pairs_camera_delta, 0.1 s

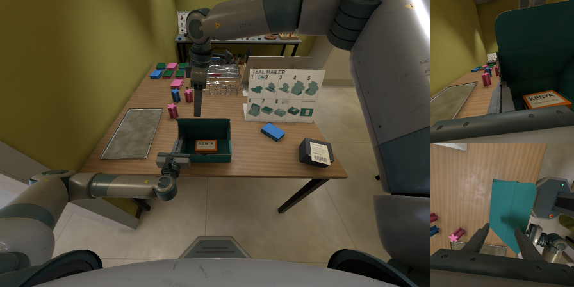R -69 -146 578, -14 64 76, -1 77 -64, 72. L -163 -29 681, 3 -71 70, 100 4 0, 2. Base. Head 0 50. Camera 1400, 0 -64 -77

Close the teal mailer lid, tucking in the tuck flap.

R: position x=-3 y=+3 z=-1 rotation rx=+0.3 ry=-0.1 rz=-0.2 | L: position x=+0 y=+0 z=+0 rotation rx=+0.3 ry=+0.2 rz=-0.1 grip=-2
